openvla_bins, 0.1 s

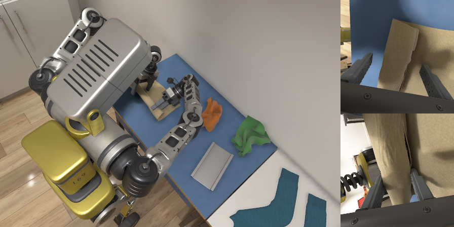R -69 -23 1127, -79 59 15, 31 18 93, 46. L -146 -115 1168, -36 70 61, 67 -26 70, 88. Base. Camera 1789, 11 -52 -85

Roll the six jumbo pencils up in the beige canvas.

128 128 128 128 128 128 102 127 129 129 134 136 124 204 128 128 128
